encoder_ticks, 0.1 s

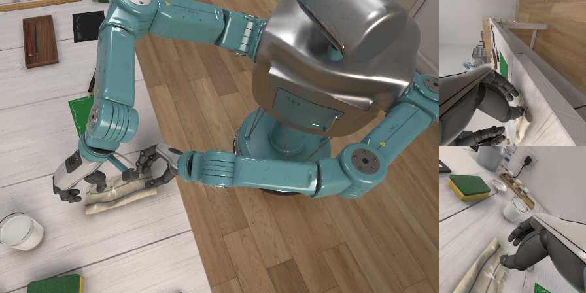R joints -27 135 54 86 78 -75 82, 720 -374 804, 0 1 -100, 73 -68 -1, 34, tips 15 23 124, 21 71 125, 4 72 125. L joints 118 -17 -90 53 115 -36 -88, 619 -294 767, 54 -48 -69, 64 77 -4, 23, tips 15 -28 124, 21 -66 125, 4 -66 125. Torso joints 10. Camera 840 -50 1430, -49 -16 -86, -42 91 7
1737,3583,2667,3021,2937,1192,2977,34,15,23,124,21,71,125,4,72,125,3394,1856,1029,2650,3360,1638,1043,23,15,-28,124,21,-66,125,4,-66,125,10

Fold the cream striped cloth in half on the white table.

1737,3583,2667,3021,2937,1192,2977,33,15,22,124,21,70,125,4,72,125,3395,1855,1029,2643,3361,1627,1040,30,15,-26,124,22,-72,125,4,-68,125,10
